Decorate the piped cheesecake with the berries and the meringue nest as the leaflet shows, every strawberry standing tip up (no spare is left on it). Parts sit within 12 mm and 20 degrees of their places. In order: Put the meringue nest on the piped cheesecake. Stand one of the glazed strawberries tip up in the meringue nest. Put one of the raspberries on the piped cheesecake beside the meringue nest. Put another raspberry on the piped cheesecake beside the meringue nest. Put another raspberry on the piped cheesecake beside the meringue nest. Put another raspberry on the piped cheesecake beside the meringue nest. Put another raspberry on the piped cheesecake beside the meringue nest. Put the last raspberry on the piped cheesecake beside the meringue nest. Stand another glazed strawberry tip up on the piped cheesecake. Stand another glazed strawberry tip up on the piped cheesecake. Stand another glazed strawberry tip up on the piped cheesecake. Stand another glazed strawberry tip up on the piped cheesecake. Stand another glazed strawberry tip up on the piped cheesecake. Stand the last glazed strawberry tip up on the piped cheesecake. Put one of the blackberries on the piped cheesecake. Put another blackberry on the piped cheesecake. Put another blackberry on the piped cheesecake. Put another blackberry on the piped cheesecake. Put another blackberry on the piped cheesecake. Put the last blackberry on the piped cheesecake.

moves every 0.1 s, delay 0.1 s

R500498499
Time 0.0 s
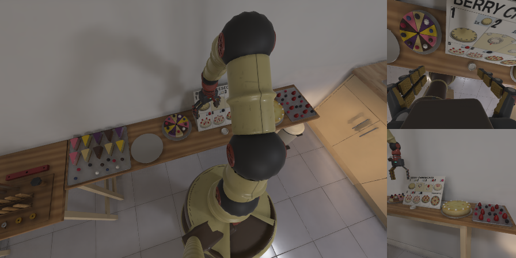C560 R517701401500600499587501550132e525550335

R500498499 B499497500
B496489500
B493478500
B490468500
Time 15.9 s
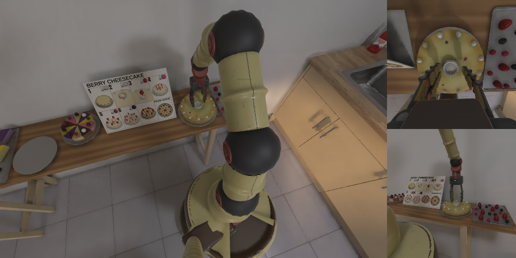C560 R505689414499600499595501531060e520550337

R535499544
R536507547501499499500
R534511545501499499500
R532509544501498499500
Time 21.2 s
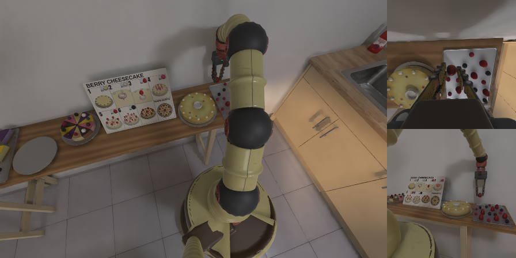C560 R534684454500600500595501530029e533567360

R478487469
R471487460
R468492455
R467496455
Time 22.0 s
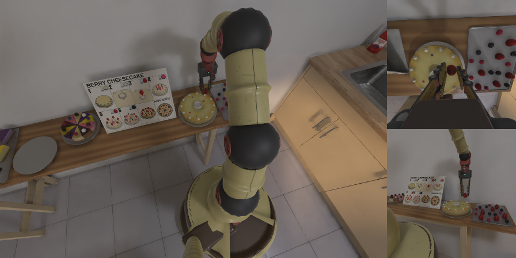C560 R513681425500600500595500530029e524550340

R478515469
R488523483
R497524495
R501518499
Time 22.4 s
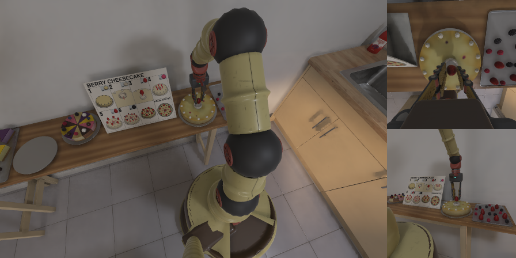C560 R504687414500600500595500531029e520549336

R501508499500501500514
R501501498501500500508
hold
R500499498500500500500
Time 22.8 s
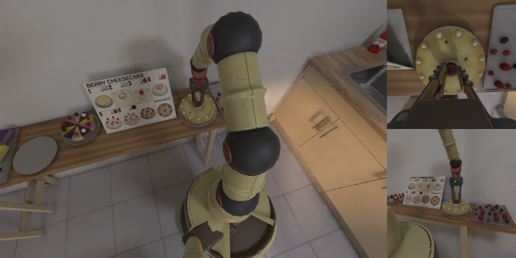C560 R504693413500600500595500530029e520551338

hold
hold
hold
hold
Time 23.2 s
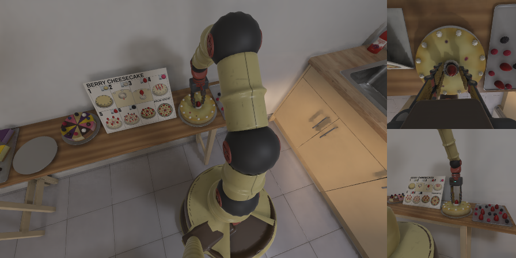C560 R504693413500600499595500530043e520551338

R500498499
hold
hold
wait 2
R501499500
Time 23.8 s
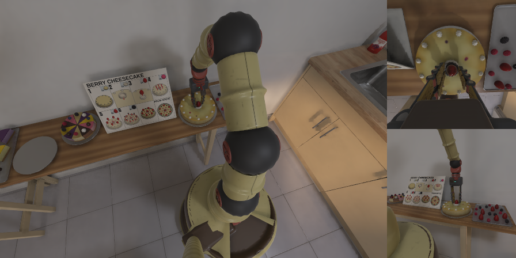C560 R504693413500600499595500530037e520551338

hold
hold
hold
R500483498
R500466498500500500494
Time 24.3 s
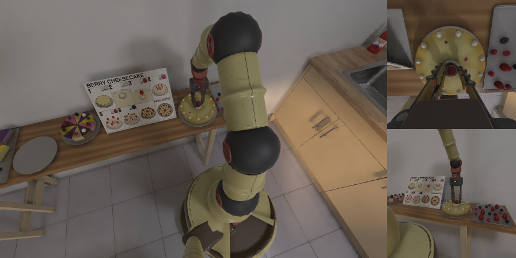C560 R504693413500600499595500530037e520551338

R500449499501497500500
R503446499500494500500
R514453507500492500504
R527468516499492500500
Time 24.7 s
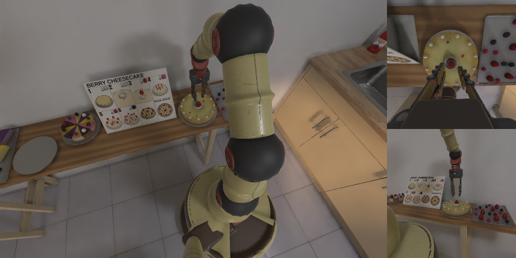C560 R505676413500600500594500534033e522544330

R539492524499491500500
R545513528499491500500
R543529526500491500500
R539536522500491500500
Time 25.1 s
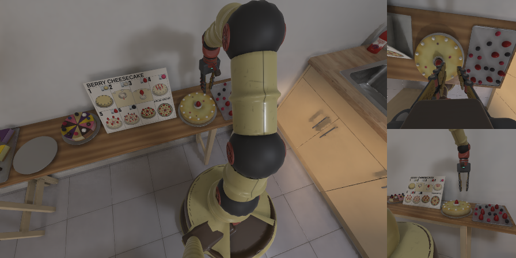C560 R519671422499600499589501546031e527545334

R536541516501491499500
R532543513501491499500
R522538509501491499500
R512528506501493499500
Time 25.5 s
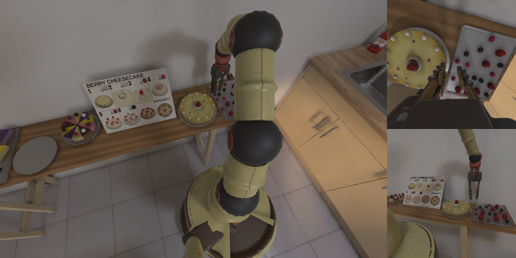C560 R533687430499600498582502557031e533555346

R504513503502496499500
R501503499
hold
hold
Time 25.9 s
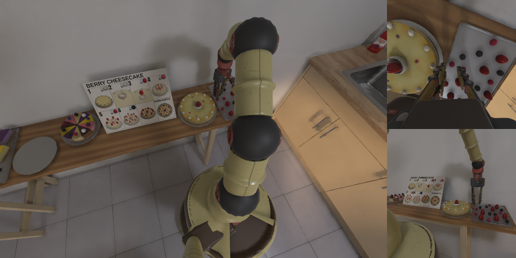C560 R537695432500600499578501562031e534560350

R500508501
R499517502
R499523501
R499519500500500500491
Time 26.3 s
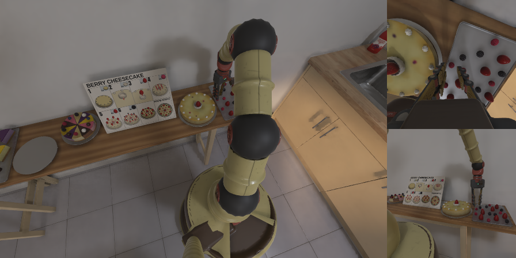C560 R537698433500600499579500562031e534562353

R499513498
R500506499
R500502499
hold
